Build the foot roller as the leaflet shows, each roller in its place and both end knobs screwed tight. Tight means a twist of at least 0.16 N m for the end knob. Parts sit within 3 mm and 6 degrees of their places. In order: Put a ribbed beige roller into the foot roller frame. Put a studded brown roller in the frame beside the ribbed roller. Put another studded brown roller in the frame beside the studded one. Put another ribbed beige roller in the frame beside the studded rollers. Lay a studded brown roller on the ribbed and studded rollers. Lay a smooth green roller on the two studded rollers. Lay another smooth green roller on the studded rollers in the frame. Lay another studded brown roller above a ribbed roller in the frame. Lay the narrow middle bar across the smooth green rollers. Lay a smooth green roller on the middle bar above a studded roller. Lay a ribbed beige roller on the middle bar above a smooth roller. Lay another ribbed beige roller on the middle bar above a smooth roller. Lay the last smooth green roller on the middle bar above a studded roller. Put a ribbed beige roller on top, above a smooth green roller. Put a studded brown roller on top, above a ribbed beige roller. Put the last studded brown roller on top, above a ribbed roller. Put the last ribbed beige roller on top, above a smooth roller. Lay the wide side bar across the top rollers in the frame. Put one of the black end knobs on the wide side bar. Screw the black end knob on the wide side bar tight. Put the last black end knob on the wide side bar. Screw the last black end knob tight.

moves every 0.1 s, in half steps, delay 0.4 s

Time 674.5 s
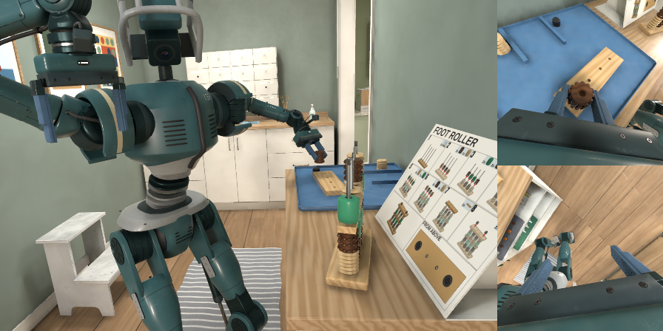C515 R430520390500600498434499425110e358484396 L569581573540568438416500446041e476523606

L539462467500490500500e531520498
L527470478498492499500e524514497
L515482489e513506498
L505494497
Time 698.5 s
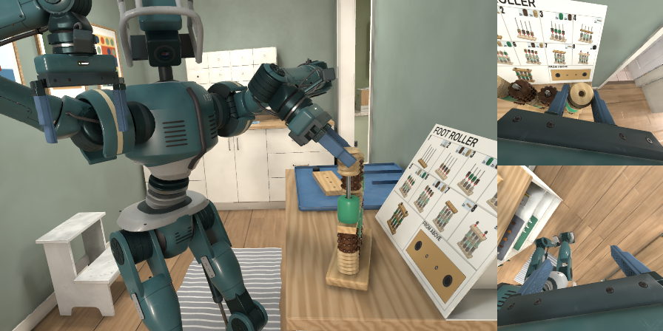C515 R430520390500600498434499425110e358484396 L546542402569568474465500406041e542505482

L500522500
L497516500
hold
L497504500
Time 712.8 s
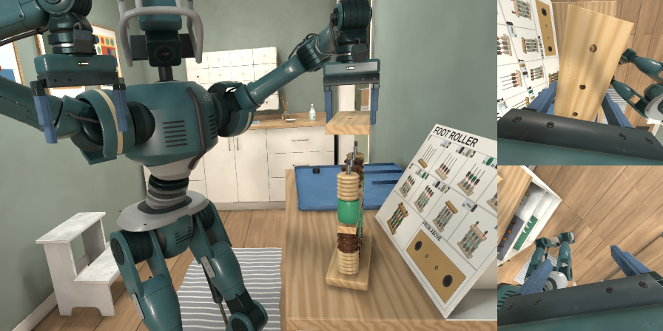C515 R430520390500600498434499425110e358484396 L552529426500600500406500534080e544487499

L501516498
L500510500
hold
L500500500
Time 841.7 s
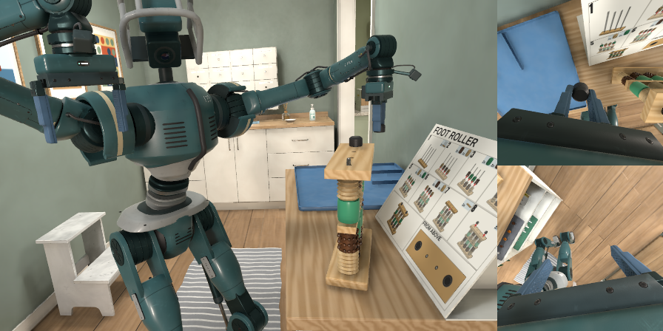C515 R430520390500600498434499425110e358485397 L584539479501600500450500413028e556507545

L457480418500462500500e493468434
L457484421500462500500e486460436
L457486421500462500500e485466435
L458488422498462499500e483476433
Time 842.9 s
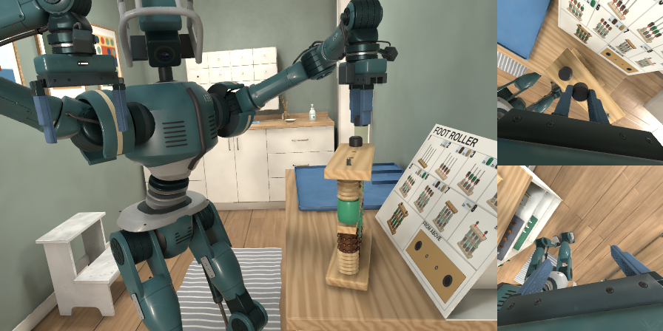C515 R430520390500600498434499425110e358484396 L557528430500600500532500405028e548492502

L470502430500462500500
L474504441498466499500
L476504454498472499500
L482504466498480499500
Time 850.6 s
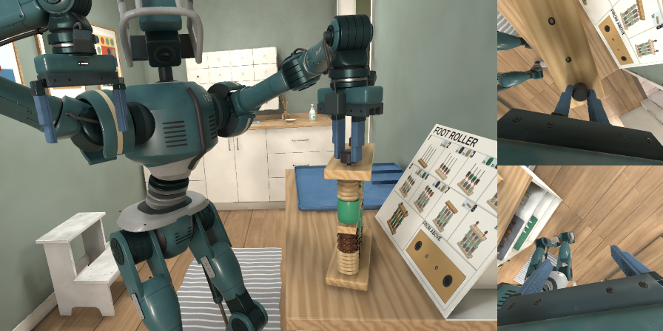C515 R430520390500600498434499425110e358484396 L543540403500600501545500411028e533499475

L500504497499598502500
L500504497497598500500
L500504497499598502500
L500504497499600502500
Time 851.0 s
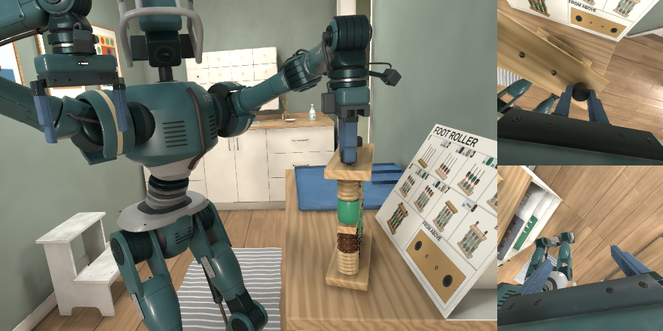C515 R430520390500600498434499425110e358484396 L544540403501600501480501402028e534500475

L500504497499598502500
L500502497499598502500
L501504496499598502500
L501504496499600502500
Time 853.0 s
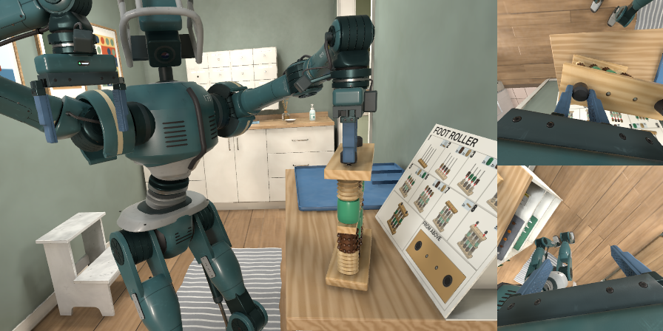C515 R430520390500600498434499425110e358484396 L543540402500600500547500588028e535503474

L500500500
hold
hold
hold
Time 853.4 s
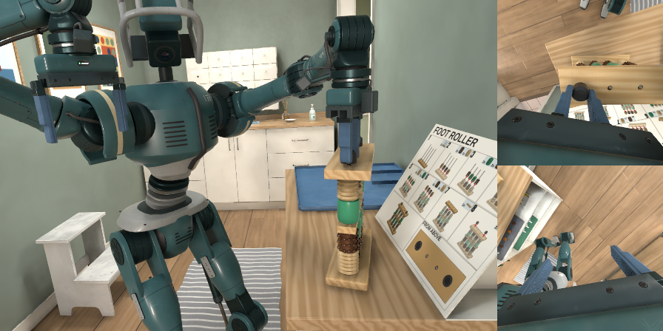C515 R430520390500600498434499425110e358484396 L543540402499600500558500582028e535503474

L498500499500500500515
L498500499500500500510
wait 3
L502502501500492500500
L499504502500480500500
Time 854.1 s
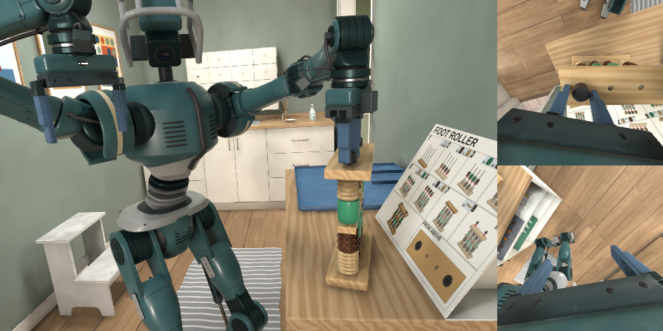C515 R430520390500600498434499425110e358484396 L543540401499600500558500582038e535503474

L497504503502458501500
L497502500502438501500
L500500500500418500500
L500498500500400500500
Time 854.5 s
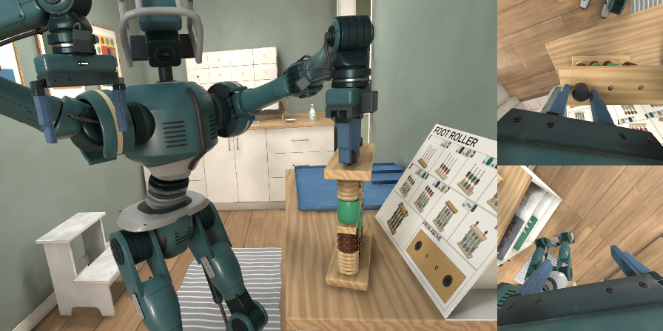C515 R430520390500600498434499425110e358484396 L543541402499600500554500584038e535503475

L502500501500390500500
L500500500500388500500
L498500499500390500500
L498500499500390500500
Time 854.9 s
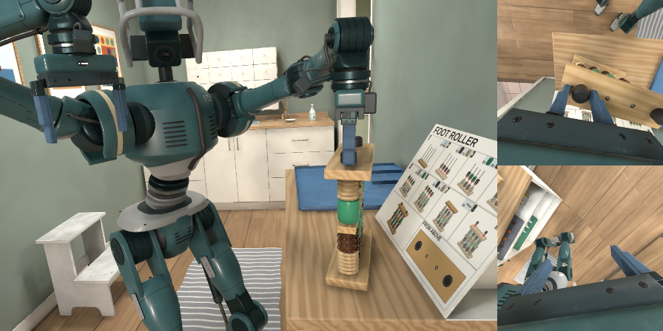C515 R430520390500600498434499425110e358484396 L543541401499600500509500600038e535503475

L500500500500390500500
L500500500500388500500
L502500501500388500500
L500500500500390500500
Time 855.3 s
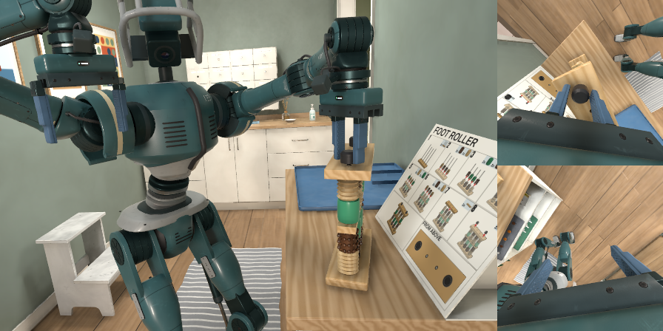C515 R430520390500600498434499425110e358484396 L543541401499600499434500575038e535503475

L502500501500390500500
L502500501500390500500
L502500501500402500500
L498500499500424500500
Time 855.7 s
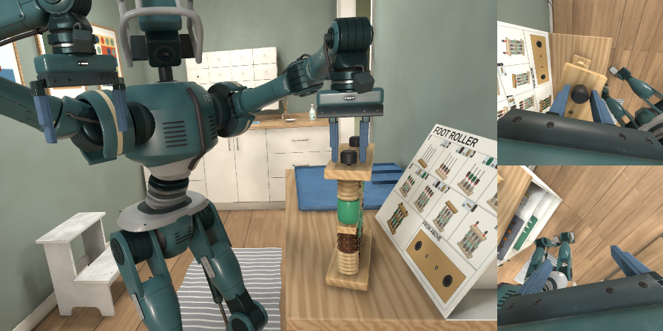C515 R430520390500600498434499425110e358484396 L544541401500600499401500515038e535502475

L498500499500456500500
L498500499500482500500
hold
hold
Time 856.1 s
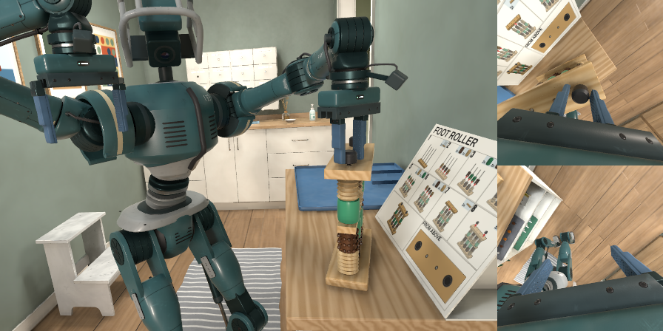C515 R430520390500600498434499425110e358484396 L544541402500600499418500442038e535502475

L502500501
L500498503
hold
hold
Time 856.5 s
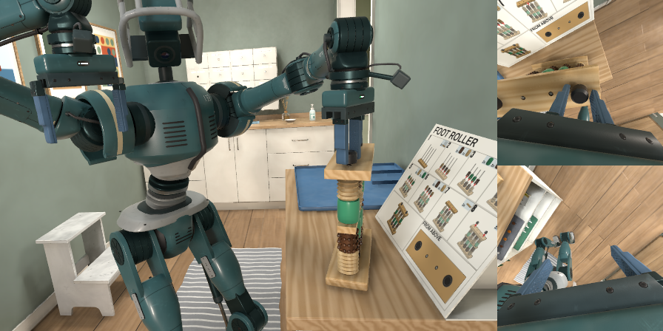C515 R430520390500600498434499425110e358484396 L544541402500600499432500427038e535501475

hold
L500500500500500500496
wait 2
L500500500500500500496
hold
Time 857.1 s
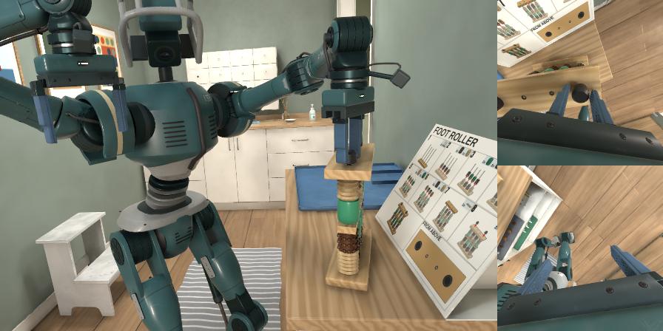C515 R430520390500600498434499425110e358484396 L544541402500600499432500427037e535501476

L500500500500500500496
hold
L500500500500500500496
hold
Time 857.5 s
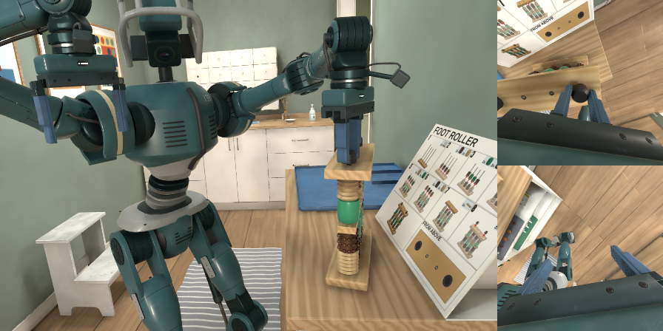C515 R430520390500600498434499425110e358484396 L544541402500600499432500427030e535501476

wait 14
L500500500500506500500
L500500500500518500500
L500500500500528500500
L500500500500532500500
L500500500500532500500
L500500500500532500500
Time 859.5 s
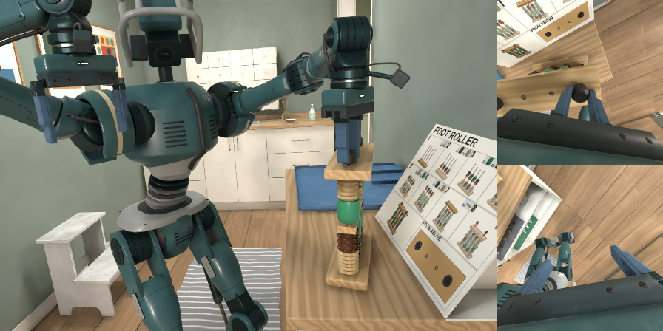C515 R430520390500600498434499425110e358484396 L544541402500600499429500429029e535501475

L500500500500532500500
L500500500500532500500
L500500500500532500500
L500500500500532500500
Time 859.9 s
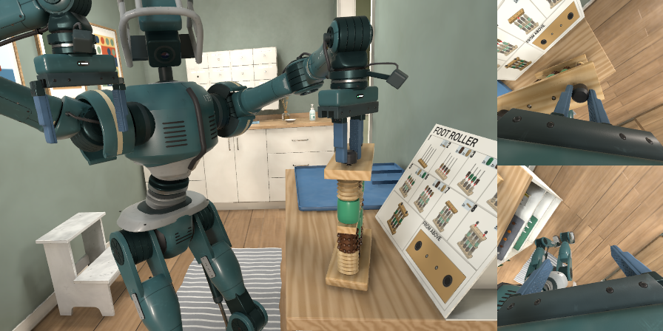C515 R430520390500600498434499425110e358484396 L544541402500600499415500447029e535502475

L500500500500532500500
L500500500500532500500
L500500500500532500500
L500500500500532500500
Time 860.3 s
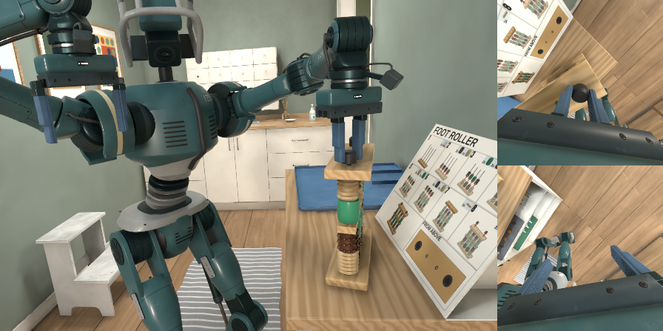C515 R430520390500600498434499425110e358484396 L544541402500600499405500468029e535502475

L500500500500532500500
L500500500500532500500
L500500500500530500500
L500500500500532500500
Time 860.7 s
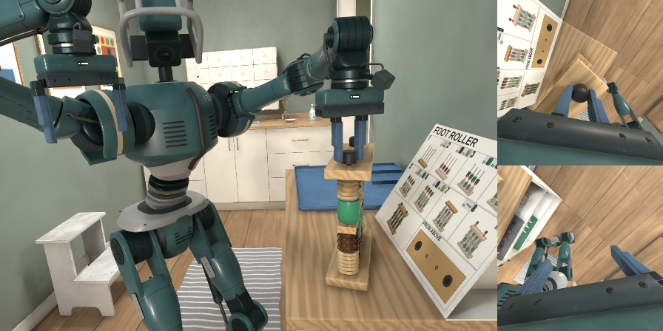C515 R430520390500600498434499425110e358484396 L544541402500600499400500491029e535502475

L500500500500526500500
hold
hold
hold
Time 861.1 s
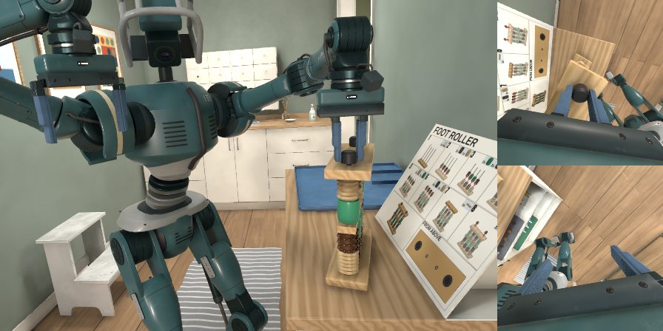C515 R430520390500600498434499425110e358484396 L544541402500600499401500514029e535502475

L500500500500518500500
L500500500500550500500
L500500500500574500500
L500500500500582500500
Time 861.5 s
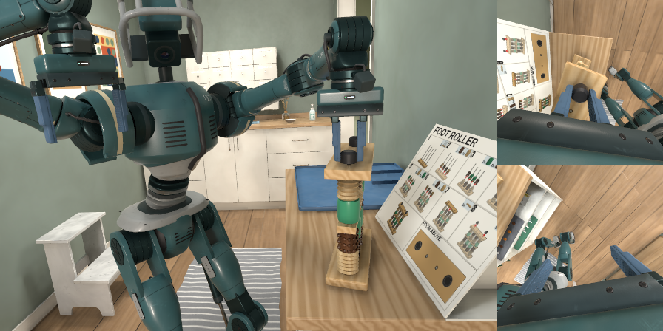C515 R430520390500600498434499425110e358484396 L544541402500600499403500523029e535502475

L500500500500584500500
L500500500500584500500
L500500500500582500500
L500500500500584500500
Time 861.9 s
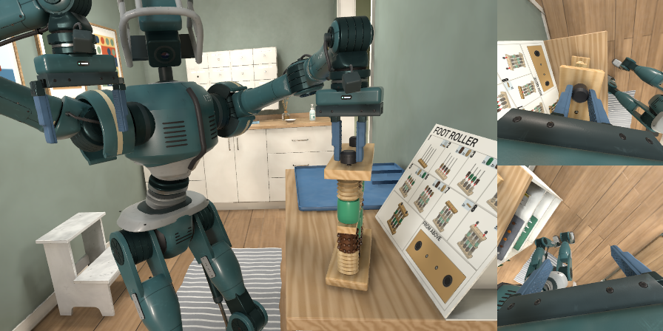C515 R430520390500600498434499425110e358484396 L544541401499600499418500557029e535503475

L500500500500584500500
L500500500500584500500
L500500500500582500500
L500500500500584500500
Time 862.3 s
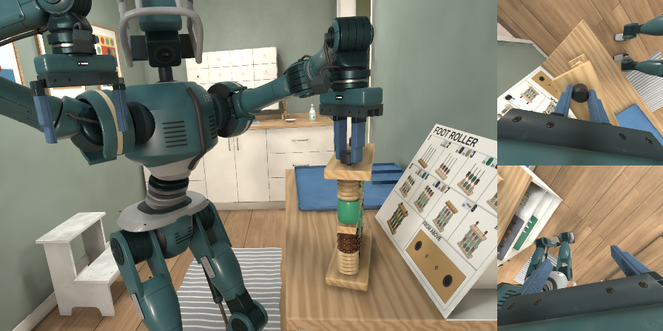C515 R430520390500600498434499425110e358484396 L543541401499600500458500591029e535503475

L500500500500584500500
L500500500500584500500
L500500500500584500500
L500500500500566500500
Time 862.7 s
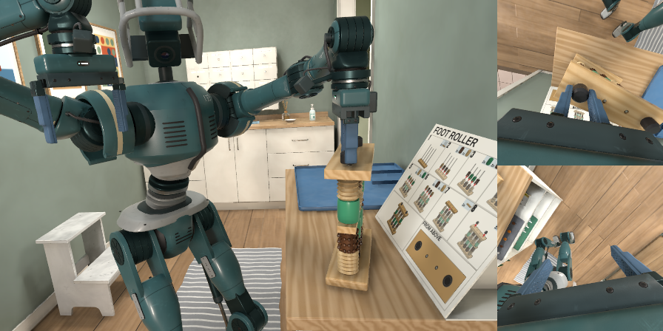C515 R430520390500600498434499425110e358484396 L543541402499600500517500599029e535504475

L500500500500532500500
hold
hold
L500500500500500500516
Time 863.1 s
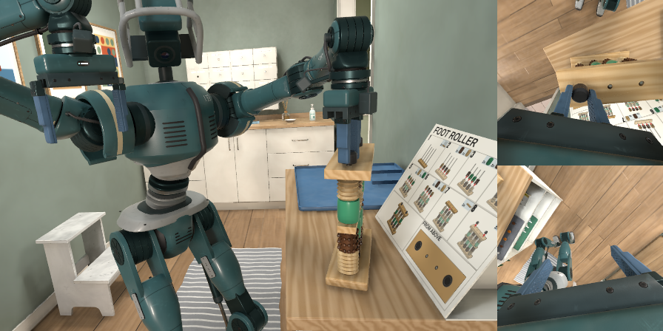C515 R430520390500600498434499425110e358484396 L543541402500600501575500566029e535504474

hold
hold
hold
hold
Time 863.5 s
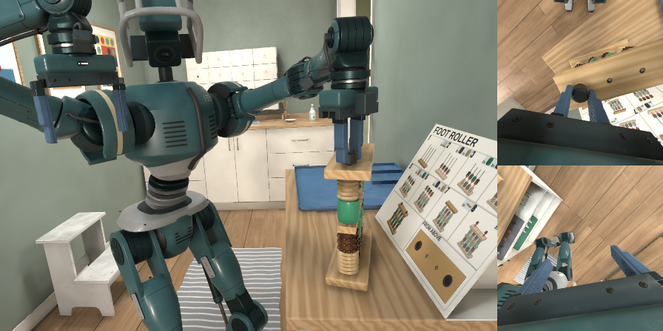C515 R430520390500600498434499425110e358484396 L543541402500600501580500560029e535504474

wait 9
L500500500500486500500
L500500500500462500500
L500500500500442500500
L500500500500436500500
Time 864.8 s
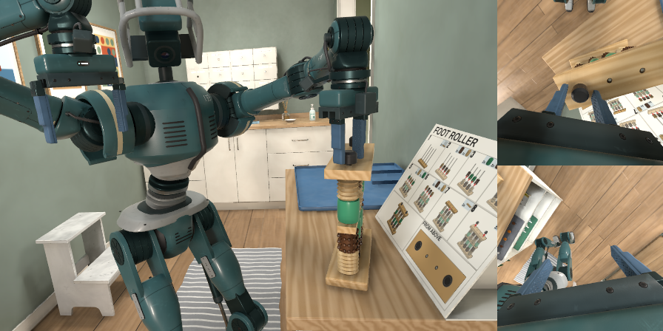C515 R430520390500600498434499425110e358484396 L543541402500600501580500560045e535504474

L500500500500436500500
L500500500500436500500
L499500502500436500500
L499500502500436500500
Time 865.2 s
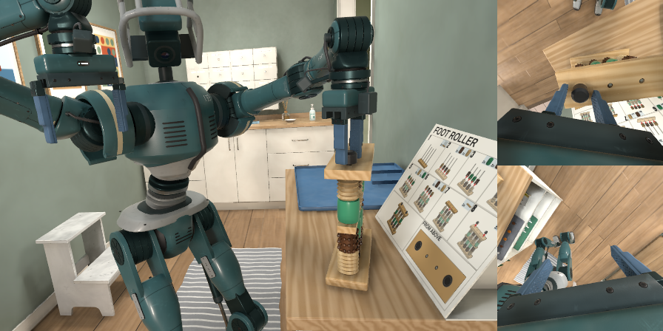C515 R430520390500600498434499425110e358484396 L543541402499600501559500581045e535504474

L500500500500436500500
L500500500500436500500
L498500499500436500500
L500500500500436500500
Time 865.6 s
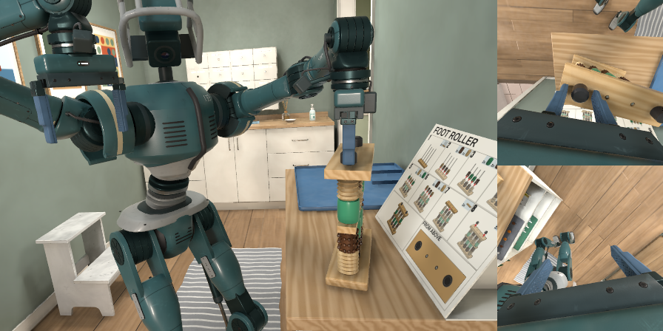C515 R430520390500600498434499425110e358484396 L543541402499600501516500599045e535504475

L500500500500436500500
L502500501500436500500
L500500500500436500500
L500500500500436500500
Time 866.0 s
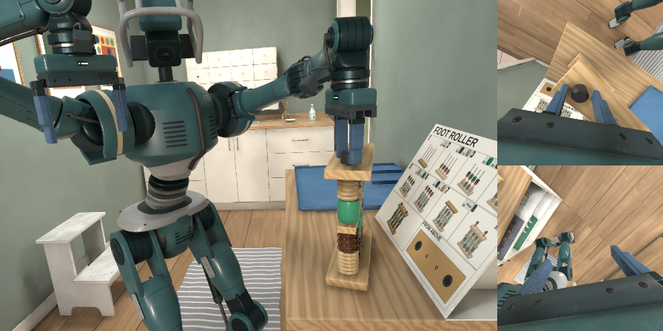C515 R430520390500600498434499425110e358484396 L543541401499600500471500596045e535504475

L500500500500436500500
L500500500500436500500
L500500500500436500500
L500500500500436500500
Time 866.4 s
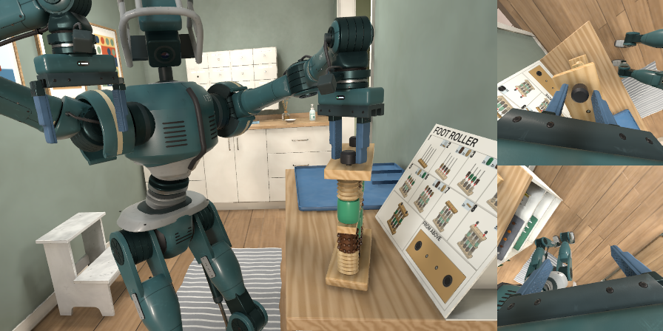C515 R430520390500600498434499425110e358484396 L543541401499600500431500572045e535503475

L500500500500436500500
L500500500500436500500
L500500500500436500500
L500500500500436500500
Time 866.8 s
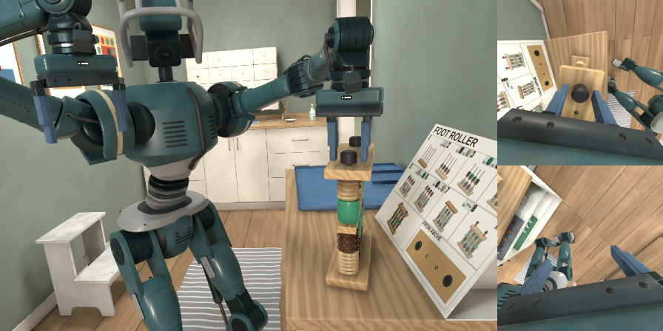C515 R430520390500600498434499425110e358484396 L544541401499600499408500539045e535503475

L500500500500436500500
L500500500500436500500
L500500500500436500500
L500500500500450500500
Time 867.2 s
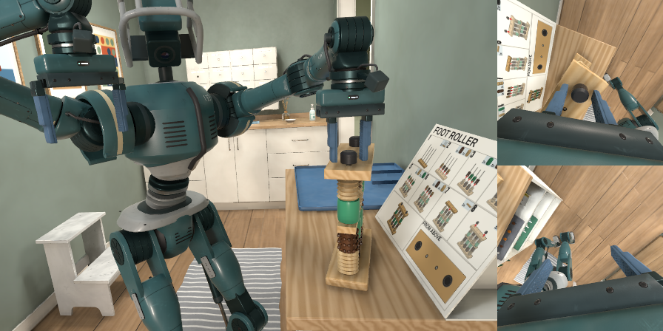C515 R430520390500600498434499425110e358484396 L544541402499600499401499487045e535503475

L500500500500474500500
hold
hold
hold
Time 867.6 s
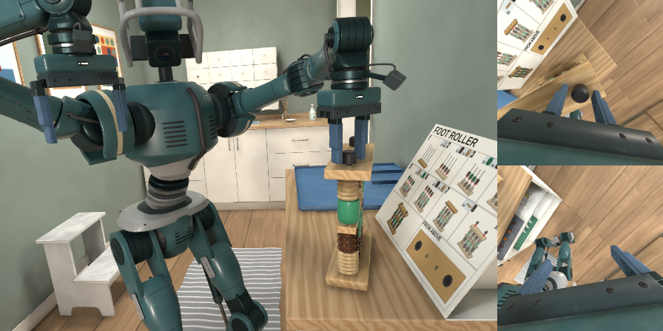C515 R430520390500600498434499425110e358484396 L544541402500600499417499445045e535502475

hold
hold
hold
L501500498500500500496
hold
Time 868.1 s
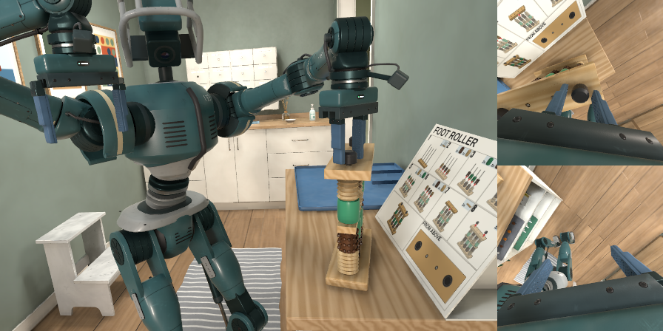C515 R430520390500600498434499425110e358484396 L544541402500600499420499440045e535502475

L500500500
L499500502500500500496
hold
L500500500500500500496
hold
L498500499500500500496
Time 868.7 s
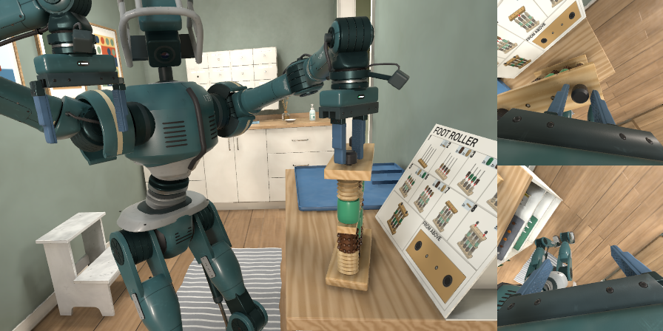C515 R430520390500600498434499425110e358484396 L544541402500600499420500440037e535502475

hold
L500500500500500500496
hold
hold
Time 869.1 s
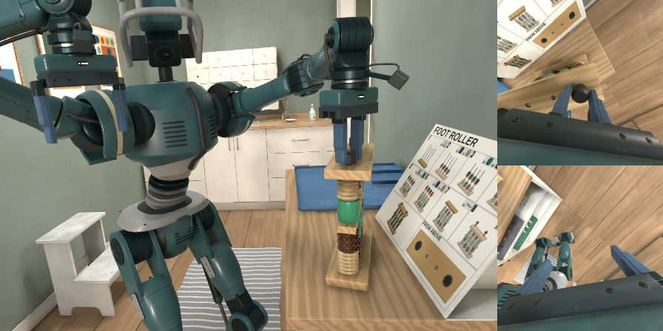C515 R430520390500600498434499425110e358484396 L544541402500600499420500440030e535502475

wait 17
L500500500500518500500
L500500500500550500500
L500500500500574500500
L500500500500582500500
L500500500500582500500
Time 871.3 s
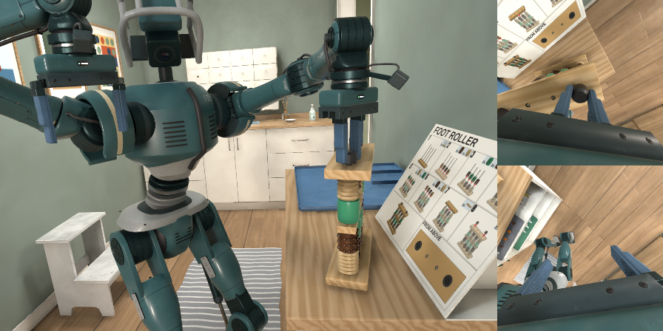C515 R430520390500600498434499425110e358484396 L544541402500600499420500440029e535502475

L500500500500584500500
L500500500500584500500
L500500500500584500500
L500500500500582500500
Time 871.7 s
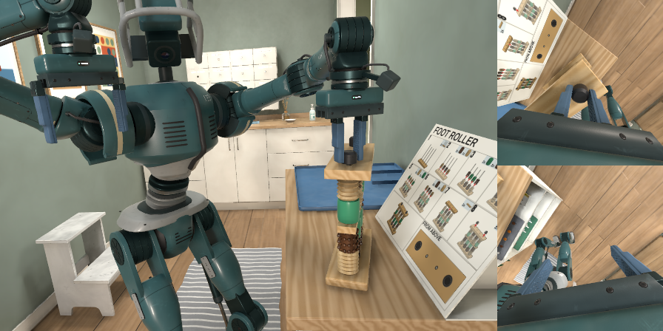C515 R430520390500600498434499425110e358484396 L544541402500600499401500488029e535503475

L500500500500582500500
L500500500500582500500
L500500500500584500500
L500500500500584500500
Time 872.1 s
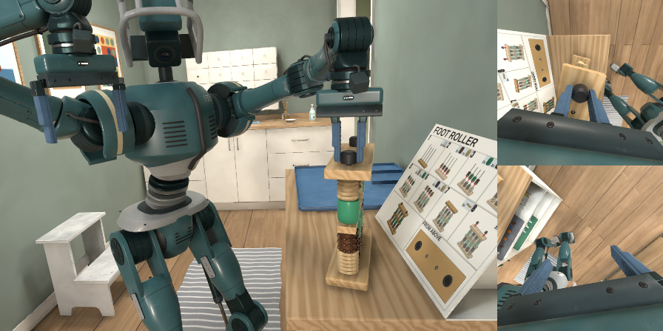C515 R430520390500600498434499425110e358484396 L544541401499600500411500546029e535503475

L500500500499582502500
L500500500499582502500
L500500500500584500500
L500500500500582500500
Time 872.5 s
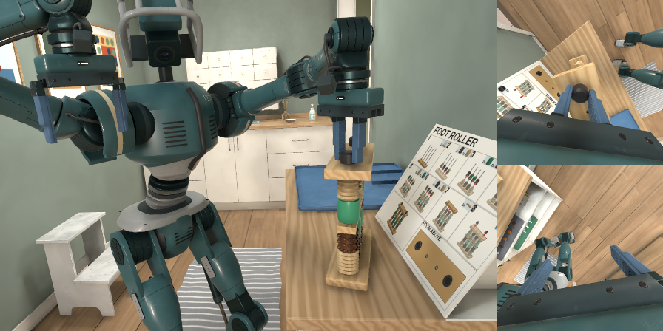C515 R430520390500600498434499425110e358484396 L543541401499600500446500584029e535504475

L500500500500584500500
L500500500500582500500
L500500500500582500500
L500500500500584500500
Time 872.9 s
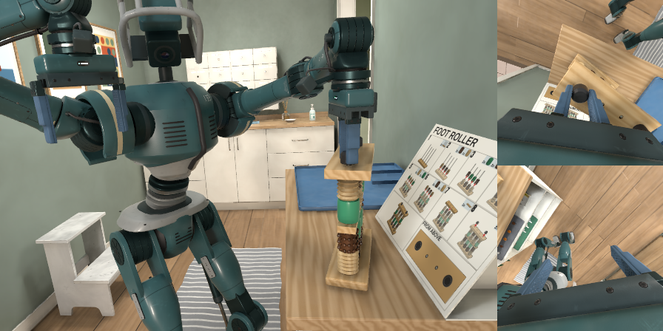C515 R430520390500600498434499425110e358484396 L543541402499600501511500599029e535504474

L500500500500566500500
L500500500500532500500
hold
hold
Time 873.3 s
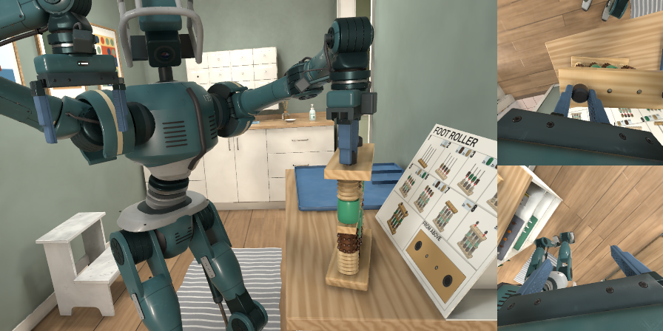C515 R430520390500600498434499425110e358484396 L543541402499600501565500576029e535505474

L500500500500500500516
hold
hold
hold
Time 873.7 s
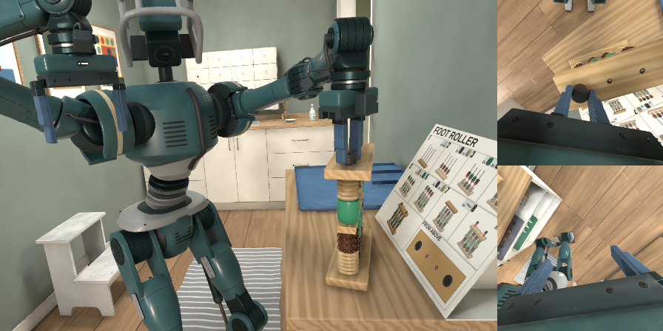C515 R430520390500600498434499425110e358484396 L543541402500600501580500560029e535505474

hold
hold
hold
hold
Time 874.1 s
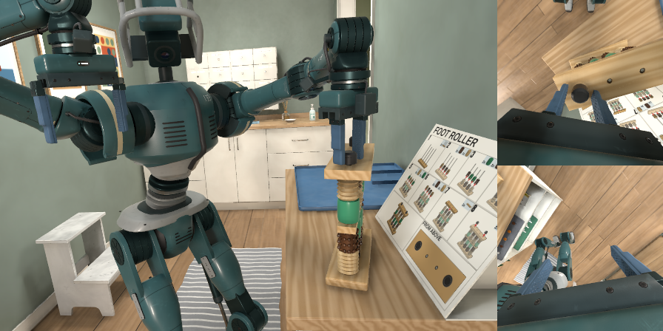C515 R430520390500600498434499425110e358484396 L543541402500600501580500560045e535505474

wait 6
L500500500500486500500
L500500500500462500500
L500500500500444500500
L500500500500436500500
L500500500500436500500
L500500500500436500500
L500500500500436500500
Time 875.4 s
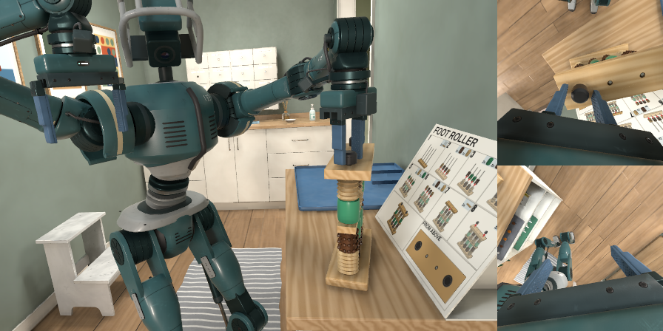C515 R430520390500600498434499425110e358484396 L543541402499600501568500573045e535505474

L500500500500436500500
L500500500500436500500
L500500500500434500500
L500500500500436500500
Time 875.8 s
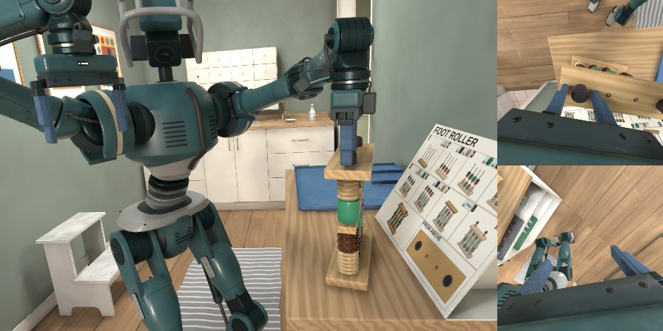C515 R430520390500600498434499425110e358484396 L543541402499600501528499596045e535504474

L500500500500436500500
L500500500500438500500
L500500500500436500500
L500500500500436500500
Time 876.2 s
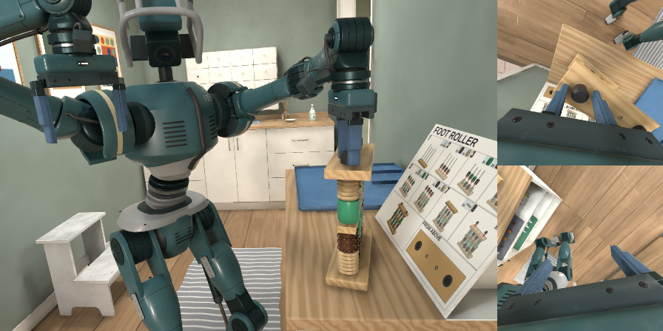C515 R430520390500600498434499425110e358484396 L543541402499600501488499599045e535504474

L500500500500436500500
L500500500500436500500
L500500500500436500500
L500500500500436500500
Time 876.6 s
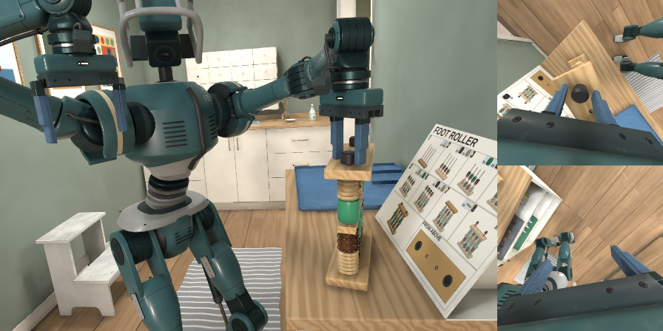C515 R430520390500600498434499425110e358484396 L543541401499600500439499580045e535504475

L500500500500436500500
L500500500500436500500
L500500500500436500500
L500500500500436500500
